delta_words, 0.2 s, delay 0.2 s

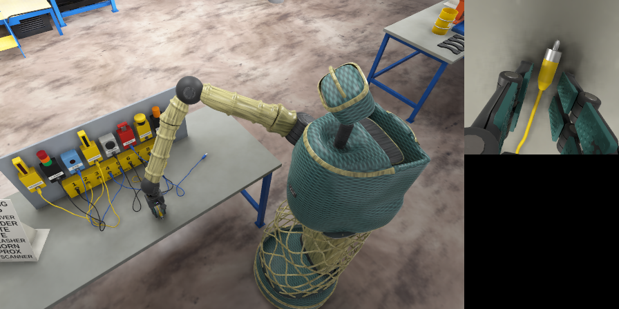R -369 1415 812, 0 100 0, -87 0 -48, 30. Base. Camera 1433, 1 76 65, 100 -1 0

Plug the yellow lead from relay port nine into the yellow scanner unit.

R right 1 down 1 tipaway 0 close 10 B500500500
